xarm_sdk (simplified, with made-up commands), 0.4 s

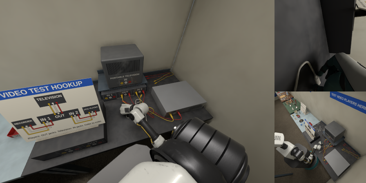R 450 -240 13, 61 -30 -73, 44 90 0, 10, tips 15 29 124, 15 65 125, 7 43 74, -10 40 66, -21 39 59. Base. Head -38 45. Camera 66 -54 668, 53 -43 -73, -62 -79 1
arm.set_servo_cartesian([449.7, -239.6, 13.1, -179.7, 43.1, 154.3])
arm.set_gripper_position(93)
arm.move_thumb(15.0, 28.9, 124.1)
arm.move_index(15.0, 65.4, 125.2)
arm.move_middle(6.6, 43.5, 74.2)
arm.move_ring(-9.6, 39.8, 65.7)
arm.move_little(-21.1, 38.8, 59.2)
base.move(0.0, 0.0, 0.0)
head.move(-38.2, 45.2)

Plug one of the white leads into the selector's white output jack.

arm.set_servo_cartesian([450.2, -239.5, 11.9, -179.8, 43.1, 154.5])
arm.set_gripper_position(31)
arm.move_thumb(15.5, 34.0, 123.1)
arm.move_index(15.9, 59.3, 124.2)
arm.move_middle(6.6, 43.5, 71.2)
arm.move_ring(-9.6, 40.8, 63.7)
arm.move_little(-21.1, 39.8, 57.2)
base.move(-0.1, 0.1, 0.0)
